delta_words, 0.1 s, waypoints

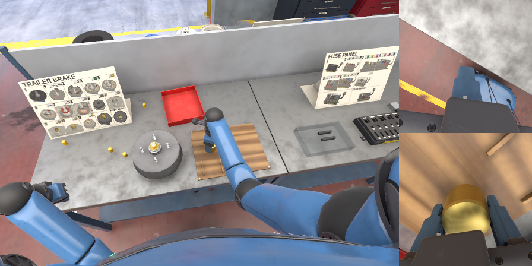R 56 813 452, 0 100 0, -36 0 -93, 59. L -476 683 168, -14 96 24, 87 0 50, 0. Base. Camera 850, 0 84 54, 100 0 0

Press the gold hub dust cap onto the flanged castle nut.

R left 8 up 14 away 1 tipaway 0 close 15 L left 1 down 1 tipaway 0 B500500500
